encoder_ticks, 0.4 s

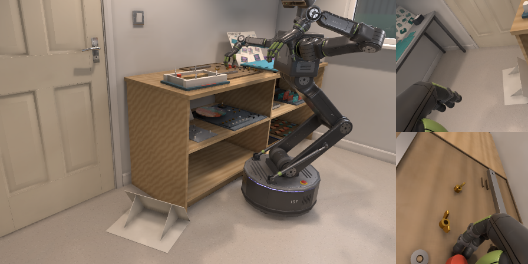R joints 114 115 -107 81 110 -71 -57, 263 -641 845, 0 0 -100, 94 33 0, 28, tips 15 26 124, 24 68 125, 6 69 125, -10 40 66, -21 39 59. L joints 67 121 -38 125 110 -72 14, 281 431 1058, 0 1 -100, -100 0 0, 96, tips 15 12 123, 21 -106 124, 4 -106 125, -13 -107 122, -28 -104 102. Torso joints 323. Base. Camera 840 1793 1254, -13 -92 -37, -99 12 3
3341,3355,831,2970,3296,1239,1404,28,15,26,124,24,68,125,6,69,125,-10,40,66,-21,39,59,2805,3423,1615,3474,3296,1233,2212,96,15,12,123,21,-106,124,4,-106,125,-13,-107,122,-28,-104,102,323,0,0,2048

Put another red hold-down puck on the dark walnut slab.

3341,3354,830,2967,3297,1240,1402,7,16,38,122,23,61,124,6,61,123,-10,40,64,-21,39,58,2805,3423,1615,3474,3296,1233,2213,96,15,12,123,21,-106,124,4,-106,125,-13,-107,122,-28,-104,102,323,0,0,2048
